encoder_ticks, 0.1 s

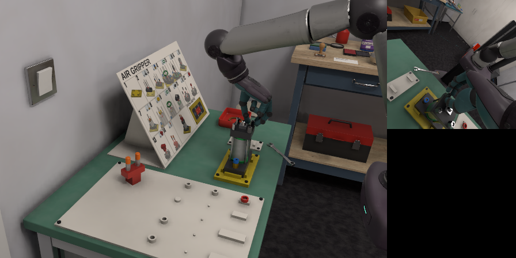R joints -15 35 -25 79 -1 103 154, 472 -61 150, 0 0 -100, -97 -26 0, 11, tips 15 34 124, 24 60 125, 6 59 125, -10 41 56, -22 42 51. Torso joints 634. Base. Camera 344 881 588, 27 -85 -46, -94 -33 6
1883,2445,1760,2945,2036,3216,3802,11,15,34,124,24,60,125,6,59,125,-10,41,56,-22,42,51,634,0,0,2048

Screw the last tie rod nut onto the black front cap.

1878,2438,1763,2950,2020,3211,3782,11,15,33,125,24,60,125,6,59,125,-10,41,56,-22,42,51,634,0,0,2048
